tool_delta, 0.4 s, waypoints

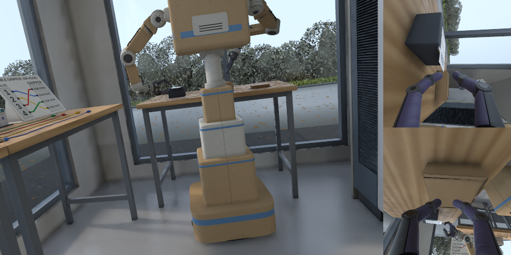R 255 41 2053, -50 87 1, 3 3 -100, 22, tips 0 -20 146, 0 19 147. L -178 92 2044, 78 8 62, 6 -100 6, 19, tips 0 18 146, 0 -17 147. Base. Camera 1004, -3 20 98, 99 13 0

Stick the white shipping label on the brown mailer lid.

R500500500501500500500t500500500i500500500 L512485532501501501487t500494500i500508500 B500500500
